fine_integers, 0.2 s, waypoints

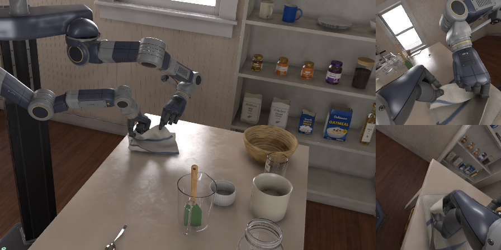R 233 370 20, 7 -7 -100, -49 87 -9, 0, tips 18 38 106, 19 51 108, 6 45 62, -10 43 56, -22 42 51. L 307 449 92, 3 -40 -92, -70 65 -31, 0, tips 15 -40 125, 17 -52 126, 6 -45 63, -10 -43 56, -22 -42 51. Camera 1602 -218 904, -75 46 -48, 48 87 7
23344,36976,2026,-7812,29841,-1293,0,1787,3849,10616,1934,5093,10773,633,4499,6243,-1045,4310,5582,-2191,4204,5115,30669,44901,9177,11218,-27411,5849,0,1491,-3958,12485,1658,-5216,12582,624,-4489,6286,-1042,-4265,5598,-2183,-4176,5101

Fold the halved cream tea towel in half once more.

23138,37103,2209,-9060,28647,-1318,36,2071,6102,9016,2457,3004,9057,629,4471,6308,-1068,4345,5557,-2146,4200,5115,29702,46314,8679,11245,-27318,5714,0,2103,-8272,9875,2579,-931,9558,625,-4497,6286,-1065,-4299,5576,-2118,-4097,5130
